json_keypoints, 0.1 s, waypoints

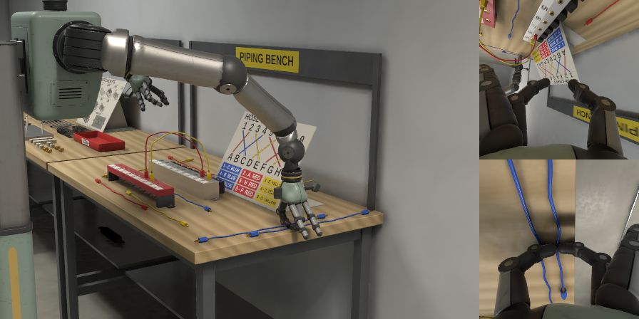R 645 -248 0, 1 -2 -100, 7 -100 2, 2, tips 0 -14 128, 23 102 130, 0 6 130, -23 101 131. L 530 475 298, 50 -61 -61, 78 63 0, 28, tips 0 24 145, 23 -100 131, 0 -22 146, -23 -100 131. Base. Camera -364 -1832 608, 46 86 -21, 88 -47 0
{"right": {"points": [643.4, -246.0, 119.9, 643.8, -237.5, -0.3, 645.3, -259.1, 0.2], "thumb": [0.0, -13.6, 128.5], "index": [23.0, 101.9, 129.8], "middle": [0.0, 5.8, 130.5], "ring": [-23.0, 100.9, 130.8]}, "left": {"points": [470.2, 548.1, 371.1, 548.8, 489.8, 297.5, 511.3, 459.3, 297.6], "thumb": [0.0, 23.8, 144.9], "index": [23.0, -100.1, 131.5], "middle": [0.0, -22.3, 146.1], "ring": [-23.0, -100.1, 131.5]}, "base": [0.0, 0.0, 0.000]}

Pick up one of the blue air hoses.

{"right": {"points": [643.3, -248.3, 115.9, 642.5, -240.7, -4.3, 644.0, -261.1, -3.8], "thumb": [0.0, -8.9, 128.4], "index": [23.0, 103.2, 129.0], "middle": [0.0, 0.3, 130.4], "ring": [-23.0, 102.8, 129.3]}, "left": {"points": [470.9, 547.5, 371.1, 549.8, 489.6, 297.4, 511.6, 458.5, 297.5], "thumb": [0.0, 24.2, 144.6], "index": [23.0, -103.0, 129.0], "middle": [0.0, -23.0, 146.0], "ring": [-23.0, -103.0, 129.0]}, "base": [-0.1, -0.6, 0.000]}
